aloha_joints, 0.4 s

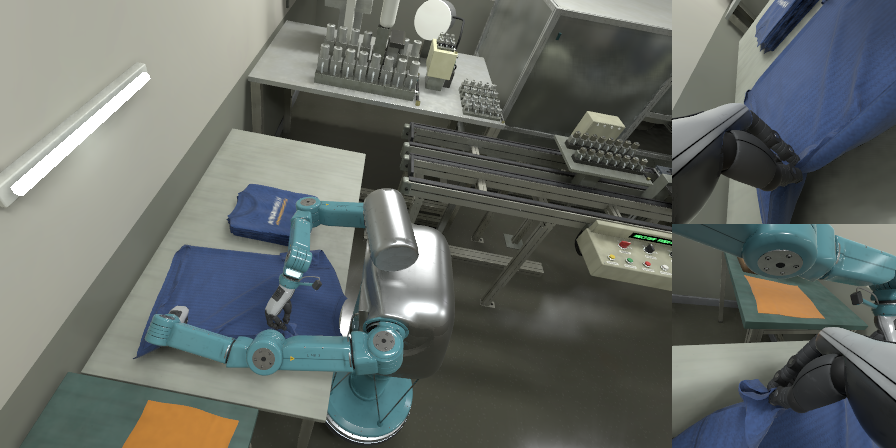R joints 87 10 -76 112 61 -68 59, 380 139 140, -25 23 -94, 67 74 0, 0, tips 13 38 125, 22 46 124, 5 51 125. L joints 88 12 -41 24 75 -79 -77, 695 190 73, 10 6 -99, -22 98 3, 0, tips 15 -35 126, 22 -50 125, 2 -48 126. Torso joints 223. Base. Camera 267 682 1219, 1 -69 -73, -98 -15 13
[1.538, 0.209, -0.719, 0.422, 1.308, -1.384, -1.345, 0.00, 0.015, -0.035, 0.126, 0.022, -0.050, 0.125, 0.002, -0.048, 0.126, 1.512, 0.167, -1.335, 1.955, 1.065, -1.194, 1.033, 0.00, 0.013, 0.038, 0.125, 0.022, 0.046, 0.124, 0.005, 0.051, 0.125, 0.223, 0.000, 0.000, 0.000]

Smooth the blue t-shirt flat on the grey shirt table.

[1.546, 0.173, -0.737, 0.431, 1.296, -1.405, -1.493, 0.00, 0.019, -0.069, 0.110, 0.018, -0.028, 0.114, 0.005, -0.037, 0.120, 1.468, 0.284, -1.289, 2.028, 1.115, -1.169, 1.029, 0.00, 0.019, 0.070, 0.110, 0.019, 0.029, 0.116, 0.005, 0.041, 0.120, 0.223, 0.000, 0.000, 0.000]
